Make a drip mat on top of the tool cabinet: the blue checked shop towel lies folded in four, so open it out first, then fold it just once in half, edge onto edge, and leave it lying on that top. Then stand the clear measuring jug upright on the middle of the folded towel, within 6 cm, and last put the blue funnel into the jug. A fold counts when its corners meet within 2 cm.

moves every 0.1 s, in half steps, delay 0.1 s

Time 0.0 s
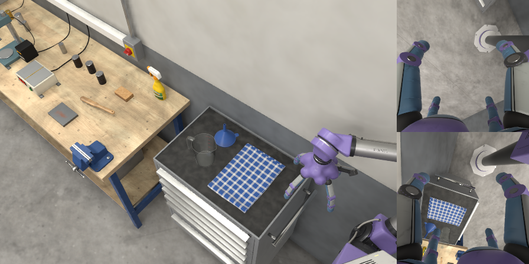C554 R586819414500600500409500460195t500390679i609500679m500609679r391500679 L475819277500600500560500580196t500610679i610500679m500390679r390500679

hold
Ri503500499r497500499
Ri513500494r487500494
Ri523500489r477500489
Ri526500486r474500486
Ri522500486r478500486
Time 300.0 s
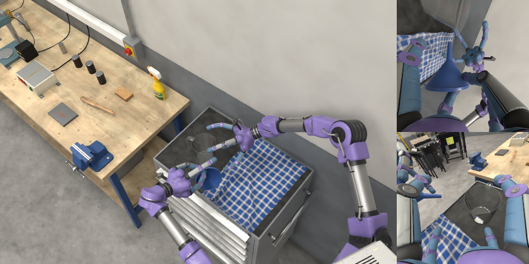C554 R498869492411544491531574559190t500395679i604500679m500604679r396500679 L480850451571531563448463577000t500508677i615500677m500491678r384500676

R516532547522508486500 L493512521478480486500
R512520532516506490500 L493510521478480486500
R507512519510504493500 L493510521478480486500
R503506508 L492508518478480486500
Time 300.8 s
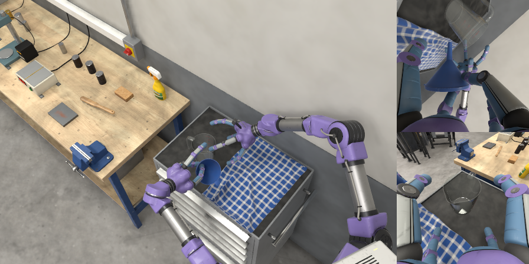C554 R502876503416554504542559569190t500395679i604500679m500604679r396500679 L476854459560539570424501564000t500508677i615500677m500491678r384500676

hold
hold
R496510500t500506500i496500500m500496500r504500500
R491524500
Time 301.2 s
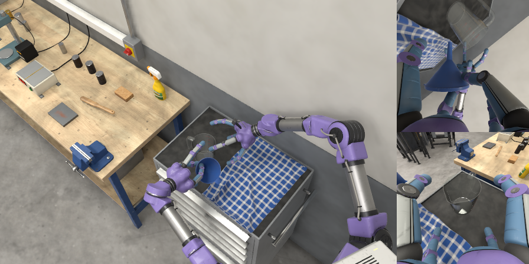C554 R502876503416554504542560569190t500395679i604500679m500604679r396500679 L476854460559539571422505562000t500508677i615500677m500491678r384500676

R487536501i496500500r504500500
R486542502t500499500i499500500r501500500
R485546500499502497500t500504502i491500502m500491502r509500502 L500500500
R484544497t500501501i496500501m500497501r504500501
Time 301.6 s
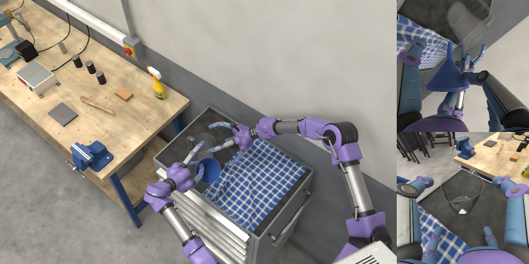C554 R500882503416554504542560569180t500401679i600500679m500600679r400500679 L476854460559539571422505562000t500508677i615500677m500491678r384500676

R486536498t500508501i487500502m500487502r513500502
R490528498502500501500t500501500i499500500m500499500r501500500
R496516500t500507501i491500501m500490501r509500501
Rt500495499i509500498m500508498r491500498
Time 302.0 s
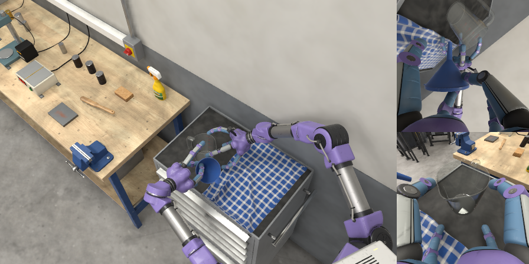C554 R497891503417555504543559568165t500406680i590500681m500591681r410500681 L476854460559539571422505562000t500508677i615500677m500491678r384500676

Ri508500498 L500500500
Rt500494498i509500498
hold
hold
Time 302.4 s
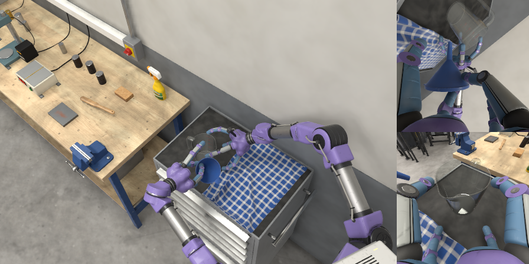C554 R497892503416555505542559569176t500402679i597500679m500597680r402500680 L476854460559539571422505562000t500508677i615500677m500491678r384500676

Rt500511500i495500500m500496500r505500500
Rt500515500i489500500m500489500r511500500
Ri489500500r511500500
Ri489500500m500490500r511500500
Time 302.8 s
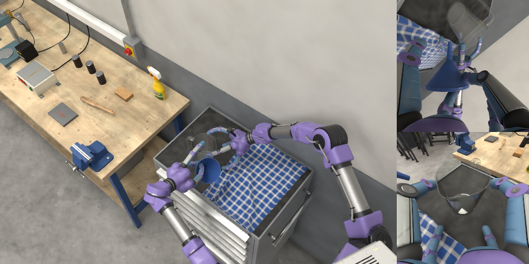C554 R497892503416555505543559569159t500413679i591500679m500591679r409500679 L476854460559539571422505562000t500508677i615500677m500491678r384500676

Ri502500500m500490500r510500500
Rt500503500i503499500m500496500r504500500
Rt500506500m500496500r504500500
Rt500497500i496499500
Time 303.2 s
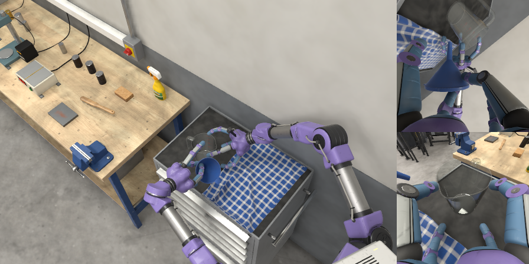C554 R497892503416555505542559569147t500416679i591501679m500582679r418500679 L476854460559539571422505562000t500508677i615500677m500491678r384500676

Rt500500501i488499501m500492500r509500500
Rt500505501i482499501m500486500r514500500
Rt500508501i483499501m500486500r514500500
Rt500513499i481499499m500485498r515500498
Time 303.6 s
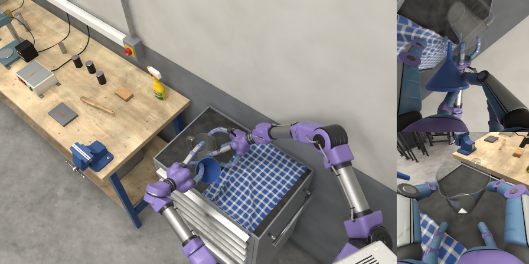C554 R497891503416555505542559569137t500416680i584502680m500573679r428500679 L476854460559539571422505562000t500508677i615500677m500491678r384500676

Rt500513499
Rt500510499i487496499m500497499r503500499 Lt500489493m500522486
Rt500504500i496496500m500509501r490500501
R500498500t500498500i503499500m500511501r488500501
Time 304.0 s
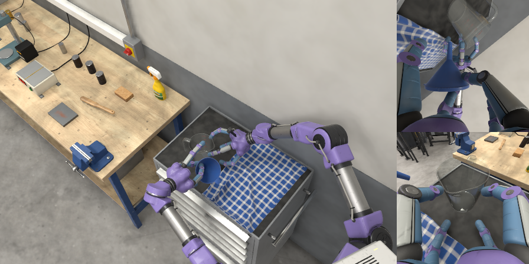C554 R497892503416555505542559569115t500427679i569501679m500562678r439500678 L476854460559539571422505562000t500508677i615500677m500491678r384500676

R507490499i504499500m500510501r490500501 L497498497
R515478500498500499500t500497500i505499500m500507500r493500500 L493498492501500498500
R522466499496502500500t500497500i506500500m500506500r494500500 L490496489502500496500
R523458497493504501500 L489496486
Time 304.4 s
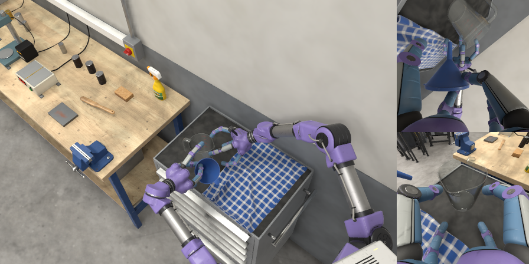C554 R499889503416555505543560568130t500425679i573500679m500574679r426500679 L475854459559538571422505562000t500508678i615500677m500492678r384500676

R517458497483510503500 L488496483502500496500
R508464497473516506500 L485496480502500496500
R501474498468518508500 L483496479502502495500
R496482498468518508500 L485496480
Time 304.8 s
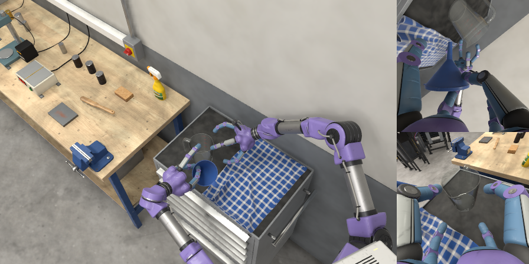C554 R502880502415553505546570555134t500423679i577500679m500577679r423500679 L472853455560536572422506562000t500508678i615500677m500492678r384500676

R491486500468518508500 L487494481502500496500
R488488501470518508500 L489496482500500496500
R488492501470518508500 L490498482
R490492502468516508500 L491498485501502498500
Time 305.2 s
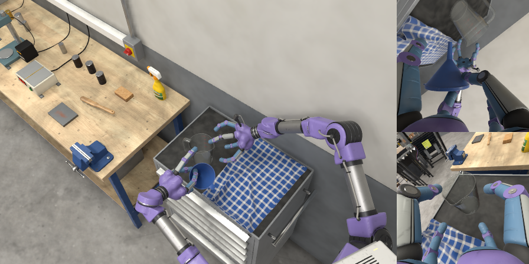C554 R500877502413549504548582530134t500423679i577500679m500577679r423500679 L469852451561534572422508562000t500508678i615500677m500492678r384500676

R489492504468516508500 L493498490
R488494503470516508500 L498500495501500498500
R490496502475514506500 L501500498
R492494503482510505500
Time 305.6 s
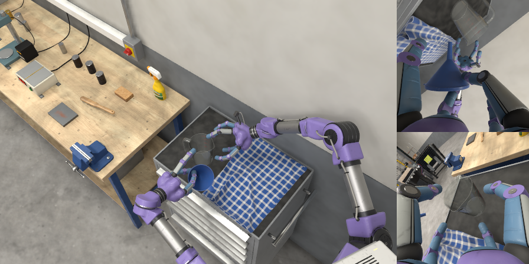C554 R497876503411545504545589505134t500423679i577500679m500577679r423500679 L468852449561533572422509563000t500508678i615500677m500492678r384500676

R495496502489506504500
hold
hold
hold
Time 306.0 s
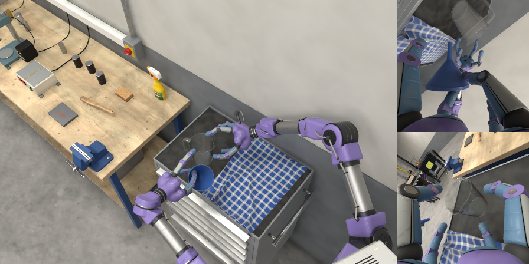C554 R497875503410544504544590497134t500423679i577500679m500577679r423500679 L468852449562533572422509563000t500508678i615500677m500492678r384500676

Rt500498501i504500501m500502501r496500501
Rt500490502i516500500m500510502r484500500
Rt500480502i545500494m500521501r455500494
Rt500476501i560500482m500527500r443500484
Rt500481499i549500480m500523498r454500483
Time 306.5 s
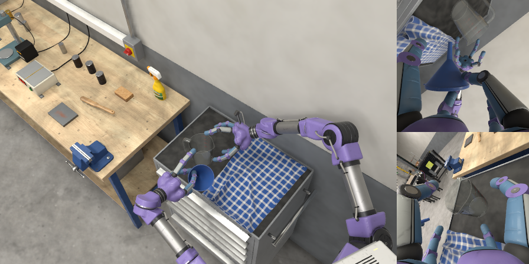C554 R497875503410544504544590497164t500408681i607500678m500592681r394500678 L468852449562533572422509563000t500508678i615500677m500492678r384500676

Rt500487498i525500485r474500484
Rt500491498i510500492r487500490
Rt500496499
hold
